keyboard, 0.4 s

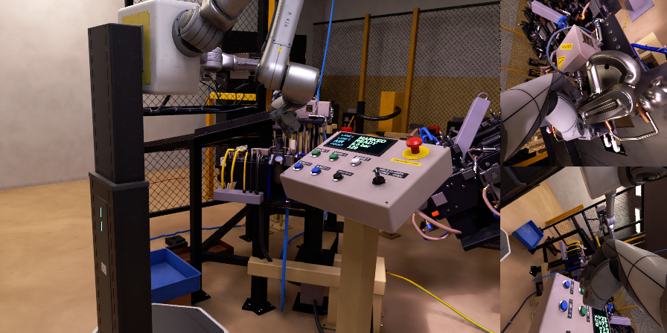R 111 149 1141, 31 81 49, -50 -30 81, 0, tips 23 48 87, 19 52 135, 7 47 80, -11 43 71. L 161 139 2220, -26 89 38, -96 -21 -17, 27, tips 13 -18 134, 18 -75 134, 6 -47 73, -11 -44 65. Camera 1234, 0 21 98, 100 -2 0

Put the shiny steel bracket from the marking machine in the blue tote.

L> r5 i1 j1 x27 thumb 2 -15 -7 index 2 13 -6 middle 0 -1 -4 ring 0 -1 -3
